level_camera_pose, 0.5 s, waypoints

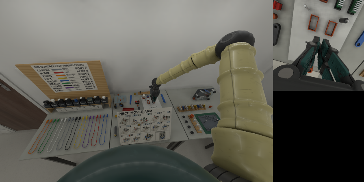R 175 740 612, 0 100 0, 98 0 18, 8. Base. Head -5 45. Camera 848, 0 71 71, 100 0 0
R544685403500600500598500518008 B500500500 E500500

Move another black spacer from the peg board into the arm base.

R544686403500600500598500518000
